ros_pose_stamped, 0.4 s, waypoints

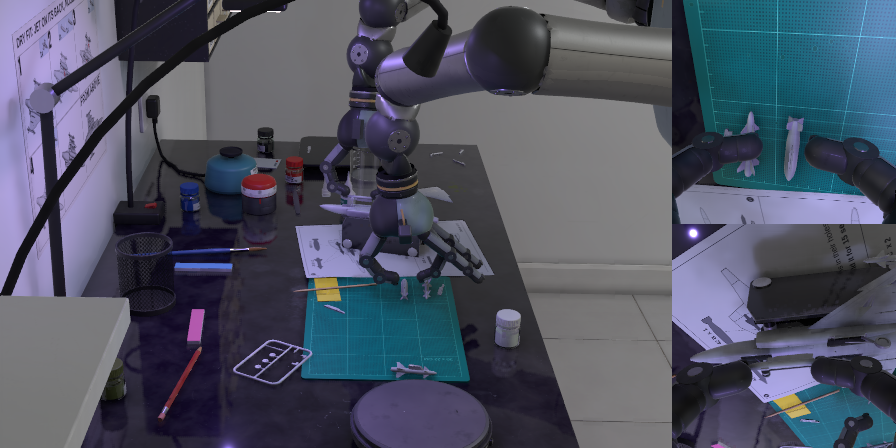R 568 -162 829, 5 26 -96, -96 28 3, 34, tips 0 -28 129, 23 89 139, 0 24 130, -23 88 140. L 500 49 782, -14 1 -99, 99 -5 -14, 24, tips 0 22 129, 23 -102 129, 0 -20 131, -23 -102 129. Base. Camera 609 1398 1476, 0 -91 -41, -100 -1 1
right_pose: {position: {x: 0.5681, y: -0.1616, z: 0.8291}, orientation: {x: -0.592, y: 0.795, z: 0.092, w: 0.098}}
right_gripper: {position: 0.0341}
right_thumb: {thumb_x: 0.0000, thumb_y: -0.0283, thumb_z: 0.1291}
right_index: {index_x: 0.0230, index_y: 0.0889, index_z: 0.1391}
right_middle: {middle_x: 0.0000, middle_y: 0.0236, middle_z: 0.1305}
right_ring: {ring_x: -0.0230, ring_y: 0.0885, ring_z: 0.1396}
left_pose: {position: {x: 0.4997, y: 0.0494, z: 0.7825}, orientation: {x: -0.724, y: -0.686, z: 0.048, w: 0.050}}
left_gripper: {position: 0.0243}
left_thumb: {thumb_x: 0.0000, thumb_y: 0.0217, thumb_z: 0.1290}
left_index: {index_x: 0.0230, index_y: -0.1023, index_z: 0.1295}
left_middle: {middle_x: 0.0000, middle_y: -0.0203, middle_z: 0.1305}
left_ring: {ring_x: -0.0230, ring_y: -0.1024, ring_z: 0.1294}
base: {forward: 0.0000, left: 0.0000, turn_left: 0.000}

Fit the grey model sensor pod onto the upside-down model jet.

right_pose: {position: {x: 0.5683, y: -0.1631, z: 0.8249}, orientation: {x: -0.590, y: 0.795, z: 0.104, w: 0.092}}
right_gripper: {position: 0.0202}
right_thumb: {thumb_x: 0.0000, thumb_y: -0.0263, thumb_z: 0.1278}
right_index: {index_x: 0.0230, index_y: 0.0887, index_z: 0.1393}
right_middle: {middle_x: 0.0000, middle_y: 0.0200, middle_z: 0.1293}
right_ring: {ring_x: -0.0230, ring_y: 0.0884, ring_z: 0.1397}
left_gripper: {position: 0.0246}
left_thumb: {thumb_x: 0.0000, thumb_y: 0.0219, thumb_z: 0.1291}
left_middle: {middle_x: 0.0000, middle_y: -0.0204, middle_z: 0.1304}
left_ring: {ring_x: -0.0230, ring_y: -0.1023, ring_z: 0.1294}
base: {forward: 0.0002, left: -0.0004, turn_left: 0.000}
